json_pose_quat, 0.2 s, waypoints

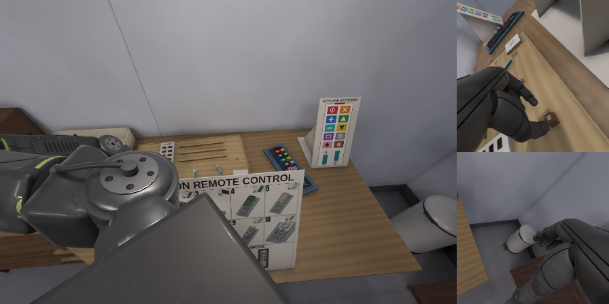R 505 -161 380, 0 0 -100, 100 0 0, 81, tips 13 -10 103, 18 89 104, 3 89 105, -11 90 102, -24 88 86. L 107 469 49, 0 0 -100, -88 47 0, 15, tips 13 -20 104, 13 -58 106, 6 -36 62, -8 -34 55, -18 -33 50. Base. Head 53 49. Camera 98 62 600, 39 52 -76, 80 -61 0
{"right": {"position": [0.505, -0.161, 0.380], "rotation": [0.000, -0.708, -0.707, 0.001], "gripper": 0.081, "thumb": [0.013, -0.010, 0.103], "index": [0.018, 0.089, 0.104], "middle": [0.003, 0.089, 0.105], "ring": [-0.011, 0.090, 0.102], "little": [-0.024, 0.088, 0.086]}, "left": {"position": [0.107, 0.469, 0.049], "rotation": [0.001, -0.515, 0.857, -0.001], "gripper": 0.015, "thumb": [0.013, -0.020, 0.104], "index": [0.013, -0.058, 0.106], "middle": [0.006, -0.036, 0.062], "ring": [-0.008, -0.034, 0.055], "little": [-0.018, -0.033, 0.050]}, "base": [0.000, 0.000, 0.000], "head": [0.920, 0.861]}

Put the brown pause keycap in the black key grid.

{"right": {"position": [0.505, -0.160, 0.380], "rotation": [0.001, -0.708, -0.707, 0.001]}, "left": {"position": [0.105, 0.470, 0.047], "rotation": [0.000, -0.512, 0.859, 0.000], "index": [0.013, -0.058, 0.105]}, "base": [0.000, 0.000, 0.001]}
